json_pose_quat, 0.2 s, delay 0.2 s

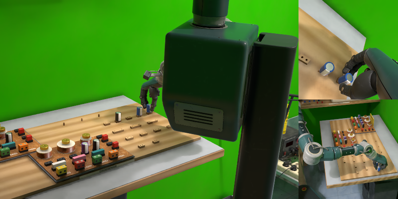R 390 -618 43, 0 0 -100, 85 -53 0, 20, tips 15 30 125, 23 65 125, 6 64 125, -10 41 66, -21 39 59. Base. Camera -150 931 705, 31 -88 -36, -94 -35 4
{"arm": {"position": [0.390, -0.618, 0.043], "rotation": [0.001, 0.875, 0.485, 0.000], "gripper": 0.020, "thumb": [0.015, 0.030, 0.125], "index": [0.023, 0.065, 0.125], "middle": [0.006, 0.064, 0.125], "ring": [-0.010, 0.041, 0.066], "little": [-0.021, 0.039, 0.059]}, "base": [0.000, 0.000, 0.000]}

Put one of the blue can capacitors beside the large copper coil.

{"arm": {"gripper": 0.002, "thumb": [0.015, 0.033, 0.124], "index": [0.024, 0.060, 0.126], "middle": [0.007, 0.062, 0.126]}}
